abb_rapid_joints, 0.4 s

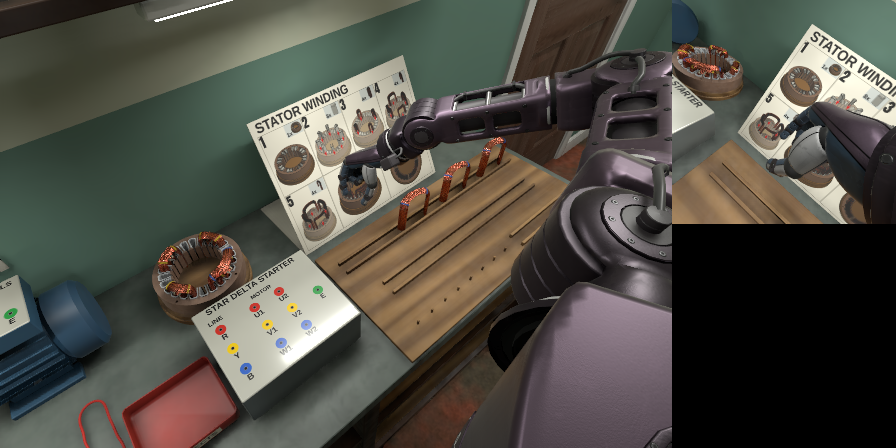R joints 97 102 -120 107 79 -29 27, 383 -439 156, 6 25 -97, 97 -24 0, 20, tips 13 17 105, 13 62 105, 5 37 62, -8 34 55, -18 33 50. Torso joints 731. Base. Camera 161 58 674, 32 -59 -74, -90 -43 -4
MoveAbsJ [97.3,102.2,-119.7,107.0,78.8,-29.4,27.2], vmax, fine, tool0;
g_MoveTo 19.8;
Set_thumb [12.6,16.7,104.5];
Set_index [12.7,61.6,105.4];
Set_middle [4.8,36.6,62.2];
Set_ring [-8.1,33.9,55.5];
Set_little [-18.1,33.1,49.7];
Set_torso [731.4];
Set_base [0.0,0.0,0.0];

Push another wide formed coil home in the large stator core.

MoveAbsJ [103.6,110.5,-126.4,96.2,98.6,-28.6,3.2], vmax, fine, tool0;
Set_thumb [12.8,16.7,104.5];
Set_index [12.6,61.5,105.4];
Set_middle [5.2,36.8,61.7];
Set_ring [-8.1,33.8,55.0];
Set_little [-18.0,33.1,49.2];
Set_torso [738.1];
